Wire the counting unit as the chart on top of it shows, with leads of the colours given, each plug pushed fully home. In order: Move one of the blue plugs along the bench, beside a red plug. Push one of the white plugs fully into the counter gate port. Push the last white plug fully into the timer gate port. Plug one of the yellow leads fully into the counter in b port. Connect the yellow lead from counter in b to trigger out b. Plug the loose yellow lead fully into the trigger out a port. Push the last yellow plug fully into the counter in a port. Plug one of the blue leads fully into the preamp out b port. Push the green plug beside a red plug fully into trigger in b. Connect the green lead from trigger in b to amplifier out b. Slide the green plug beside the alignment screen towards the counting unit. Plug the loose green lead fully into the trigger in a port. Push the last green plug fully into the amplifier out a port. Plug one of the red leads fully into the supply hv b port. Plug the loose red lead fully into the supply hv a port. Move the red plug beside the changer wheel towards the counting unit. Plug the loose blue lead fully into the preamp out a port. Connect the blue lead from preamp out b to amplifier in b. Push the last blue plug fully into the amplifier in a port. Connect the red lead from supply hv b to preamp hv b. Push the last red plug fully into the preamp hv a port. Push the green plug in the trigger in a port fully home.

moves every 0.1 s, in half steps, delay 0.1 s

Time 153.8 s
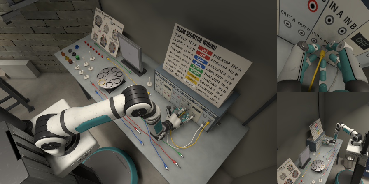C556 R556746374571529564557530423037t500474647i525492647m515521647r484521647l474492647e487629329

Rt500504500i496501500m498497500r502497500l504501500
Rt500505500i494502500m497496500r503495500l505501500
Rt500505500m497496500r503495500l505502500
Rt500506500i494502500m497496500r504495500l506502500
Rt500505500i494502500m497496500r504495500l506502500
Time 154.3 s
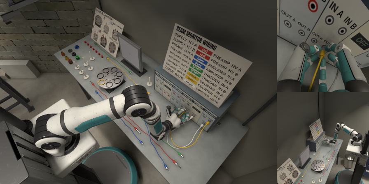C556 R556746374571529564557530423026t500479647i520493647m512517647r488517647l480494647e487629329

Rt500505500i494502500m497496500r504495500l506502500
Rt500506499i494502499m497495499r504495499l506502499
Rt500505499i494502499m497495499r504495499l506502499
Rt500505500i494502499m497496500r504495499l504501499
Rt500499500i499500499m497497500r500499499l501500499
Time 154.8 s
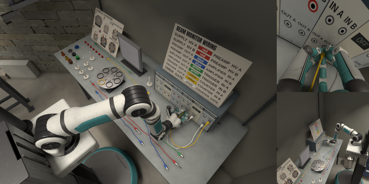C556 R556746374571529564557530423012t500486646i513496647m509511646r492512647l486496647e487629329

Rt500499500m498498500l500500499
R500500500t500507496i490503494m495493495r506490494l511504494
Rt500514492i481506488m491487489r512483488l520507488
Rt500518489i475509483m486481483r516478483l526508483
Rl524508484
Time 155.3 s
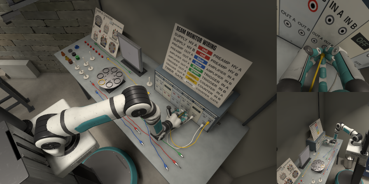C556 R556746374571529564557530423009t500487646i512496646m507509646r493510647l487496646e487629329

Rt500516490m487483485
hold
R499498498498498501500
R502496499497496503500
R505496503
R506496507
